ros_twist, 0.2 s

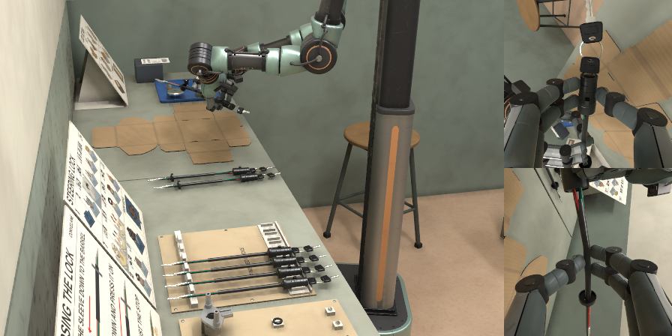R 483 8 181, 48 85 -21, 0 24 97, 3, tips 0 -11 145, 12 9 146, -12 9 147. L 404 64 166, -16 -67 -73, 46 60 -65, 15, tips 0 16 144, 12 -16 146, -12 -16 146. Base. Camera 174 1969 804, 7 -91 -41, -100 -8 1

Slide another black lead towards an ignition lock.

right_twist: {linear: {x: -0.013, y: 0.007, z: 0.000}, angular: {x: 0.00, y: 0.00, z: 0.00}}
right_gripper: {position: 0.000}
right_thumb: {thumb_x: 0.000, thumb_y: -0.037, thumb_z: 0.016}
right_index: {index_x: 0.000, index_y: 0.025, index_z: 0.009}
right_middle: {middle_x: 0.000, middle_y: 0.029, middle_z: 0.010}
left_twist: {linear: {x: 0.000, y: 0.000, z: 0.000}, angular: {x: 0.00, y: 0.00, z: 0.00}}
left_gripper: {position: 0.001}
left_thumb: {thumb_x: 0.000, thumb_y: 0.000, thumb_z: 0.000}
left_index: {index_x: 0.000, index_y: 0.000, index_z: 0.000}
left_middle: {middle_x: 0.000, middle_y: 0.000, middle_z: 0.000}
cmd_vel: {linear: {x: 0.000, y: 0.000}, angular: {z: 0.00}}
